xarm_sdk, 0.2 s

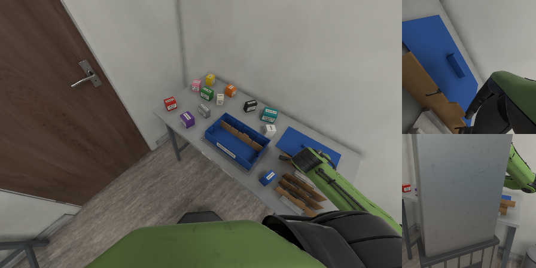R 311 -502 64, -32 -39 -86, 68 -73 8, 5, tips 14 32 124, 16 61 125, 6 43 74, -10 40 66. Base. Head -3 56. Camera 121 -5 666, 56 -3 -83, -6 -100 0
arm.set_servo_cartesian([311.4, -501.5, 63.6, 174.8, 29.8, 40.1])
arm.set_gripper_position(49)
arm.move_thumb(14.5, 31.9, 124.5)
arm.move_index(15.6, 61.5, 125.4)
arm.move_middle(6.4, 43.4, 74.2)
arm.move_ring(-10.0, 40.2, 66.0)
base.move(0.0, 0.0, 0.0)
head.move(-3.4, 55.8)

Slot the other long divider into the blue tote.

arm.set_servo_cartesian([311.4, -500.8, 51.5, 174.5, 30.0, 39.9])
arm.set_gripper_position(50)
arm.move_thumb(14.6, 31.9, 124.5)
arm.move_index(15.5, 61.8, 125.4)
arm.move_middle(6.4, 43.3, 74.2)
arm.move_ring(-10.0, 40.2, 66.1)
base.move(-0.4, 0.0, 0.0)
